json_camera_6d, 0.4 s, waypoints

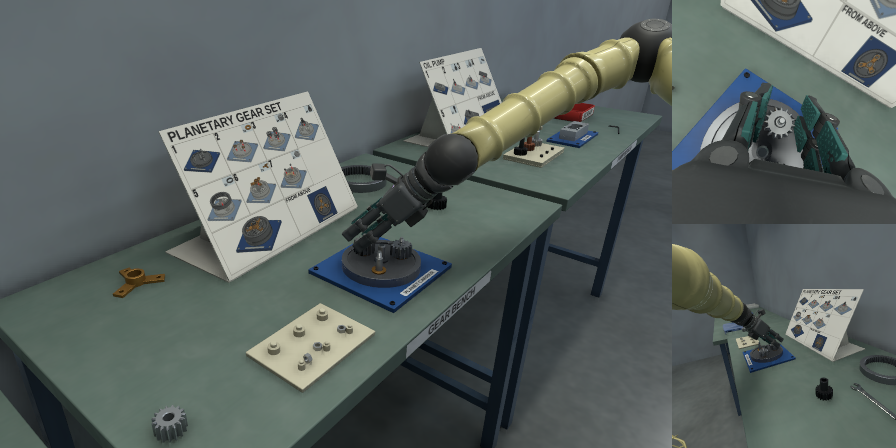R 50 16 1008, -63 54 56, 38 -41 83, 41. Base. Camera 530, 0 -90 -44
{"arm": {"position": [0.050, 0.016, 1.008], "rotation": [-0.679, -0.732, -0.057, 0.377, -0.413, 0.829], "gripper": 0.041}, "base": [0.000, 0.000, 0.000]}

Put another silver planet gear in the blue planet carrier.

{"arm": {"position": [0.050, 0.016, 1.008], "rotation": [-0.679, -0.732, -0.056, 0.377, -0.413, 0.829], "gripper": 0.056}, "base": [0.000, 0.000, 0.000]}
